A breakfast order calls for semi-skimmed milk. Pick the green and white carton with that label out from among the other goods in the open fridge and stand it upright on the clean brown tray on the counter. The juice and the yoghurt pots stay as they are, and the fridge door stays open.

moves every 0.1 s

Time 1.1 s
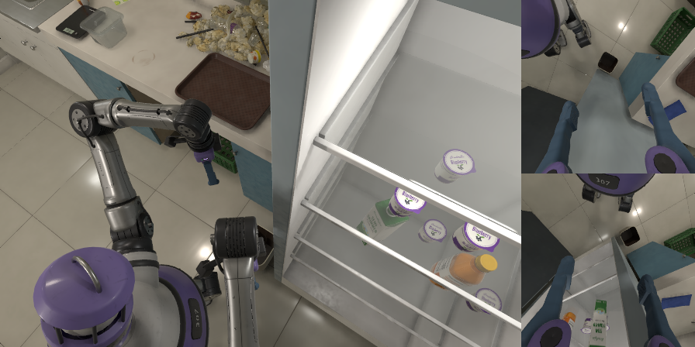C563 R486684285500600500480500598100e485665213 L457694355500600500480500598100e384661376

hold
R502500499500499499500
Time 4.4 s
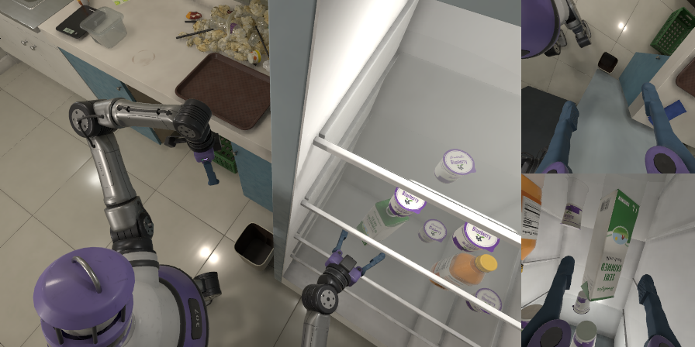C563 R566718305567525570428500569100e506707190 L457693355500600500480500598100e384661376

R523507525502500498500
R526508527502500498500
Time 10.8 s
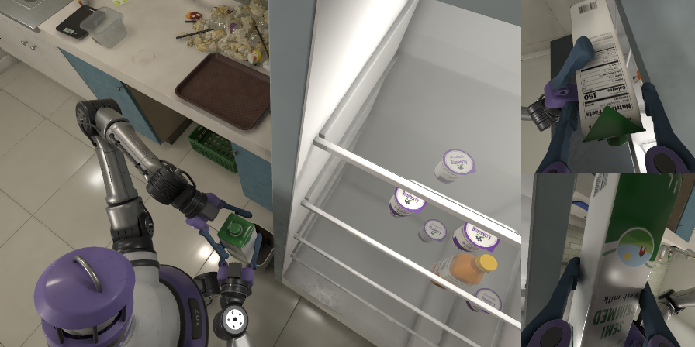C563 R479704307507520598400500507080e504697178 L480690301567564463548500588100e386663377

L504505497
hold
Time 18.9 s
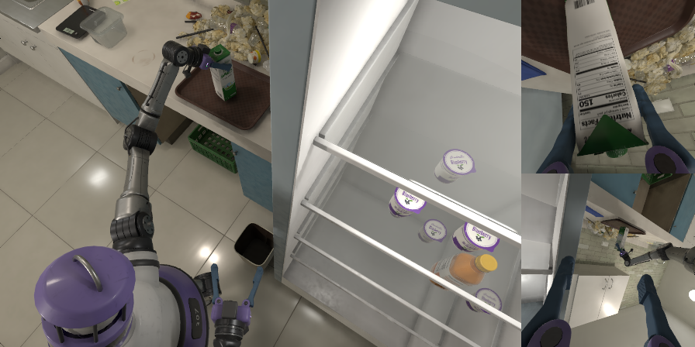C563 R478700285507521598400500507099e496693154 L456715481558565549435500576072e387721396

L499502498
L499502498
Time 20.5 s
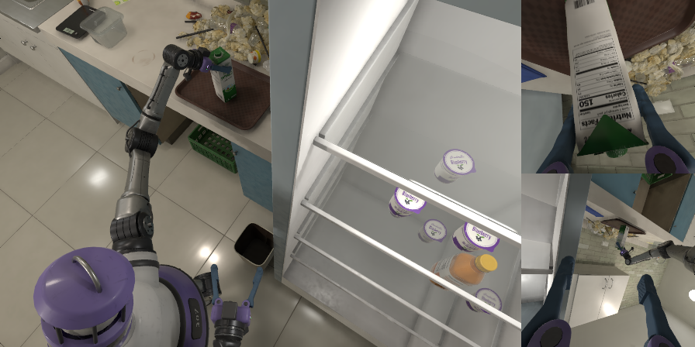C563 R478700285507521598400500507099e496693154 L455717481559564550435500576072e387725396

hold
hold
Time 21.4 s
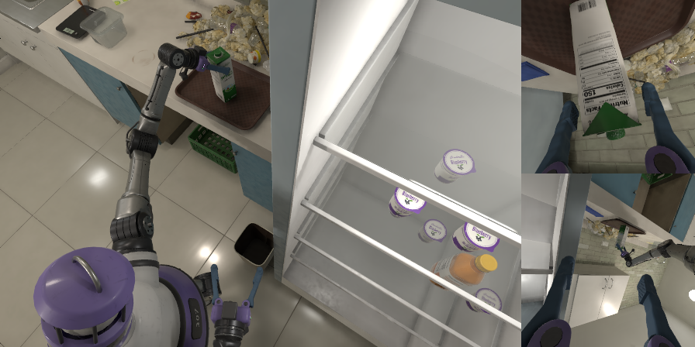C563 R478700285507521598400500507099e496693154 L452713478559564550435500576100e387726396

L480474485
L477471483
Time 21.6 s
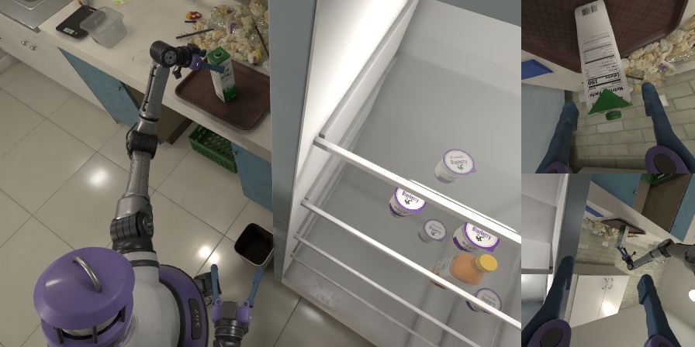C563 R478700285507521598400500507099e496693154 L448707474559564550435500576100e387727396

L476469482
L476469481
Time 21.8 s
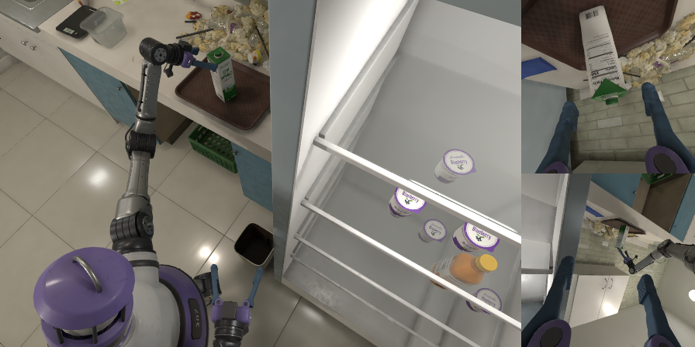C563 R478700284507521598400500507099e496693154 L442700470559564550435500576100e386726396

L478471483
L482476486
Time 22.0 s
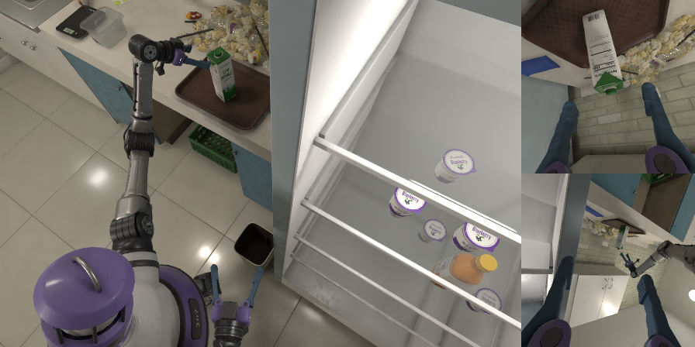C563 R478700284507521598400500507099e496693154 L439695467559564550435500576100e386725396

L487483490
L492489494
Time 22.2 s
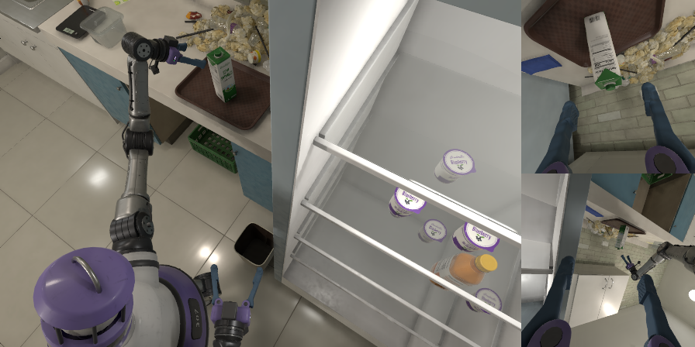C563 R478700284507521598400500507099e496693154 L436691464559564550435500576100e386723396

L496495497
hold
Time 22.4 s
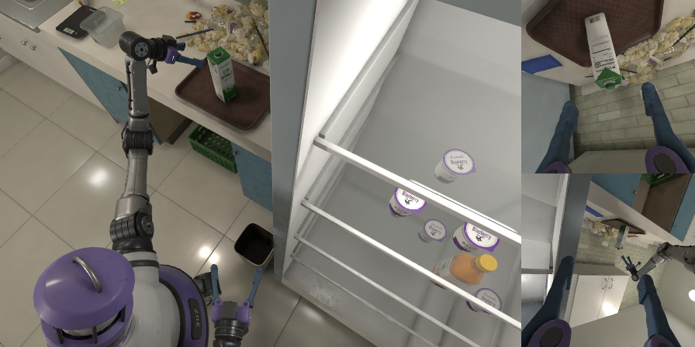C563 R478700284507521598400500507099e496693154 L435690463559564550435500576100e386722396

L500500500
hold
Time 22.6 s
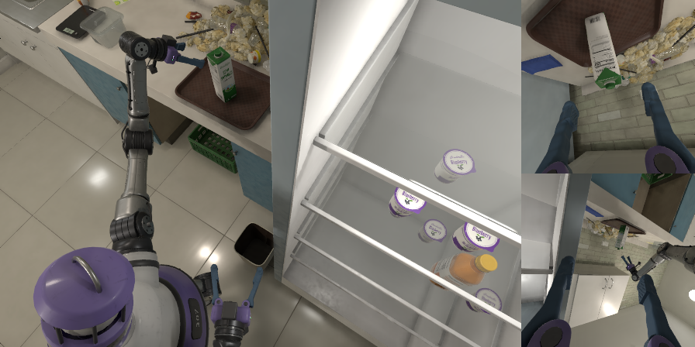C563 R478700284507521598400500507099e496693154 L435690463559564550435500576100e386722396

hold
hold
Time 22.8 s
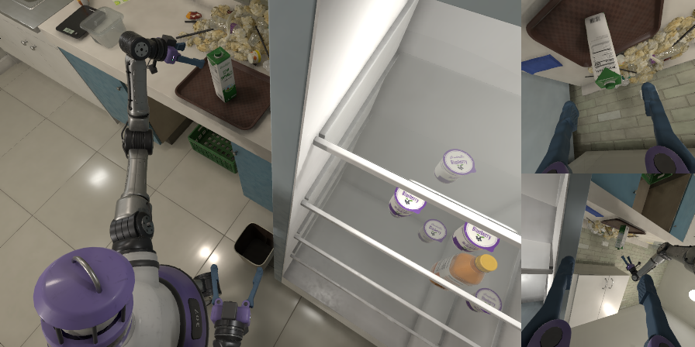C563 R478700284507521598400500507099e496693154 L435690463559564550435500576100e386722396

hold
hold
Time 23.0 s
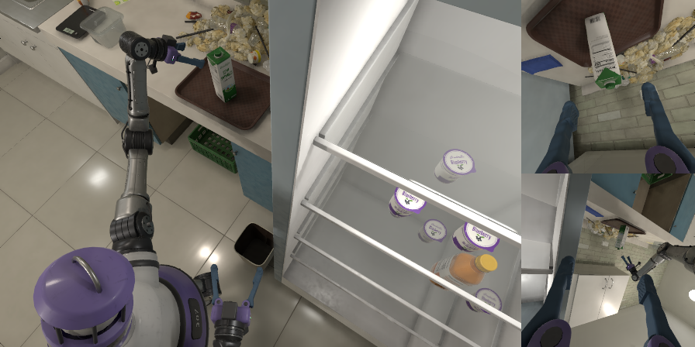C563 R478700284507521598400500507099e496693154 L435690463559564550435500576100e386722396

done
